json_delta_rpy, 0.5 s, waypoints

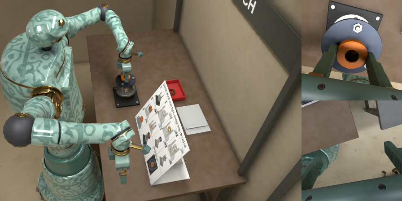R 330 -465 319, 1 0 -100, 0 -100 0, 110. L 380 178 167, 0 0 -100, 9 -100 0, 51. Base. Camera 322 -1011 1290, 12 66 -74, 99 -12 5

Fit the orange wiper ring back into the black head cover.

{"right": {"position": {"x": 0.2, "y": -0.1, "z": -0.1}}, "left": {"position": {"x": -0.5, "y": -0.3, "z": -7.0}, "grip": 0.37}, "base": {"forward": 0.0, "left": 0.1, "turn_left": 0.0}}
